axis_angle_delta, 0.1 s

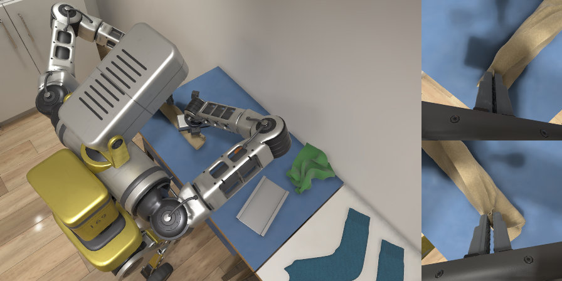R 383 30 868, 18 21 -96, 83 -56 4, 7. L 423 190 857, 12 -24 -96, -92 -39 -2, 2. Base. Camera -84 -361 1789, 45 28 -85, 67 -73 11

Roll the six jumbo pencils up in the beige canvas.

right position: 0.0 0.0 0.0; rotation: 0.08 0.31 0.95 8.8; gripper: 0.6
left position: -0.1 0.0 0.0; rotation: -0.06 0.23 -0.97 8.8; gripper: 0.0
base: 0.0 0.0 0.0
